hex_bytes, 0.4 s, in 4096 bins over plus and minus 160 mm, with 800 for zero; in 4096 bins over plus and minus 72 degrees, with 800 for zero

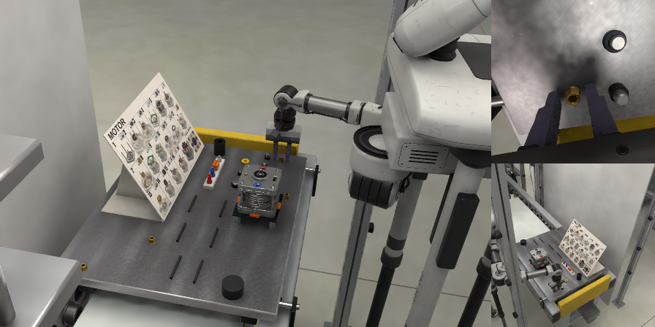R 154 947 1462, 0 100 0, -99 0 17, 29. Base. Camera 965, 2 56 83, 100 -3 0

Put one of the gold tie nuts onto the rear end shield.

7F67F981B800800800FF6800800800
